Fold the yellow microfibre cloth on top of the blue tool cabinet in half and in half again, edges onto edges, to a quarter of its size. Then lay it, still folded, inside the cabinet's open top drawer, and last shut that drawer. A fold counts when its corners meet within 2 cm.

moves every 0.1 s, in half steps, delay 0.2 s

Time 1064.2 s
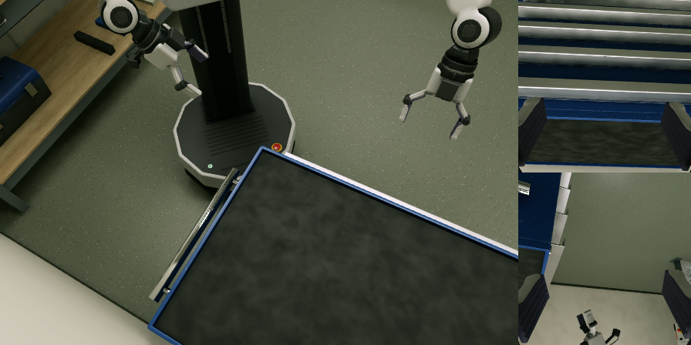C561 R459670407559581496506500600096e424556446 L581681375480590462588500453096e565589457

hold
L496496502
L495496501
hold
hold
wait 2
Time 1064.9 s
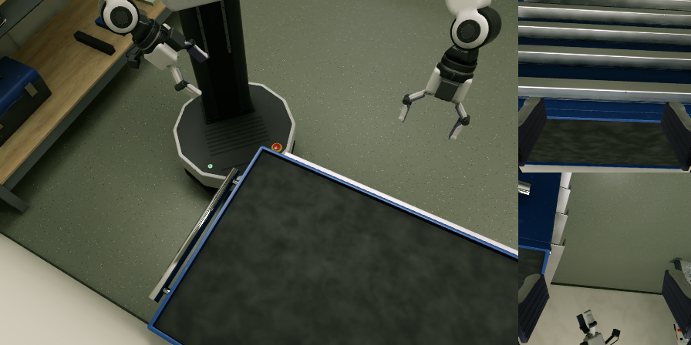C561 R459670407559581496507500600096e424556446 L580681375480590463588500453096e565589457

hold
hold
hold
hold
hold
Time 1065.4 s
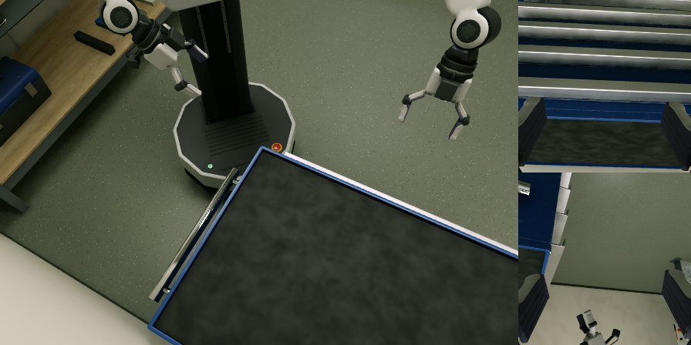C561 R459670407559581496507500600096e424556446 L580681375480590463588500453096e565589457

hold
hold
hold
hold
hold
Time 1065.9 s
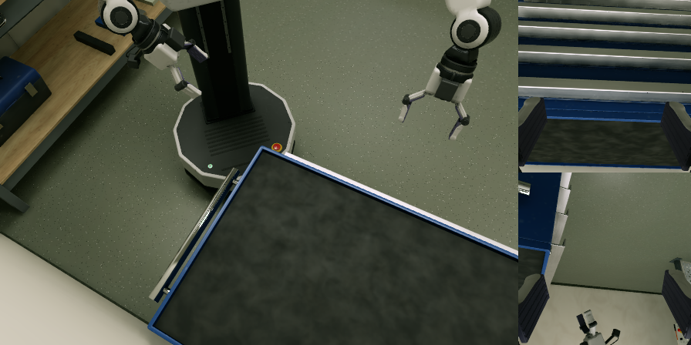C561 R459670407559581496507500600096e424556446 L580681375480590463588500453096e565589457

done
